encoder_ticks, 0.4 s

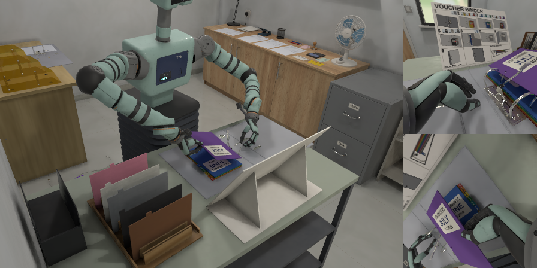R joints 97 78 -117 118 139 -20 116, 441 -150 905, 14 97 -20, 5 -21 -98, 0, tips 13 33 104, 17 44 105, 5 42 105. L joints 39 51 -48 107 64 -37 70, 490 79 836, -11 -70 -71, -99 16 0, 13, tips 13 -26 105, 18 -52 105, 4 -53 105. Torso joints 228. Base. Camera 1146 -902 1601, -58 62 -53, 72 70 3
3151,2937,720,3395,3628,1822,3365,0,13,33,104,17,44,105,5,42,105,2491,2634,1498,3264,2775,1632,2847,13,13,-26,105,18,-52,105,4,-53,105,228,0,0,2048

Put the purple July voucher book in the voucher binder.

3119,2928,736,3384,3630,1834,3344,0,13,49,97,17,34,100,4,36,102,2491,2634,1498,3264,2775,1633,2847,14,12,-26,105,18,-52,106,4,-53,105,228,0,0,2048
